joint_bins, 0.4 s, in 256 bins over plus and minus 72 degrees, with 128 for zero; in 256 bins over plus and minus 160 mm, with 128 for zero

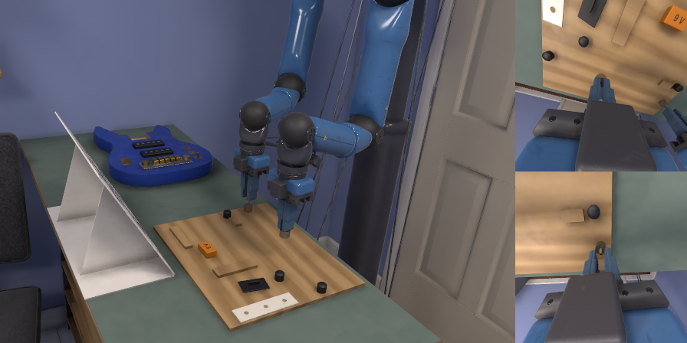R joints -50 16 81 0 -96 32, 372 133 62, 0 0 -100, 31 -95 0, 15. L joints 30 -1 111 0 -109 -10, 376 386 109, 0 0 -100, 34 -94 0, 5. Torso joints 819. Base. Camera 812 1263 652, -35 -85 -40, -94 35 7

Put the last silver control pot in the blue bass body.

128 128 126 128 130 128 43 128 128 128 128 128 128 0 128 128 128 128
